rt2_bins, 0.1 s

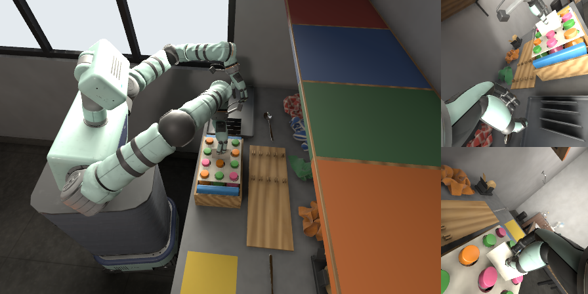R 494 -19 949, -5 -12 -99, -2 -99 13, 0, tips 12 34 104, 17 45 105, 1 44 106. L 585 275 944, 0 0 -100, -62 79 0, 26, tips 13 -20 105, 18 -58 106, 3 -59 105. Base. Camera 449 -569 1645, 5 63 -77, 100 -6 1

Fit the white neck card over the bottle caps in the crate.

0 128 128 126 128 128 128 255 128 128 128 128 128 128 128 128 128 128 128 128 128 128 128 174 128 128 128 128 128 128 128 128 128 128 128 128
